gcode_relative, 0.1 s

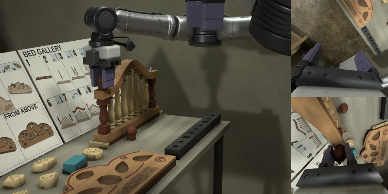R 611 -444 181, 0 0 -100, -67 74 0, 30. L 442 -77 364, 0 0 -100, 0 -100 0, 94. Base. Camera 729 793 419, -18 -96 -22, -98 19 -1

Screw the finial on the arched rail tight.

T1 G91 G1 X0.0 Y0.0 Z0.0 A0.0 B0.0 C0.0 S44.3
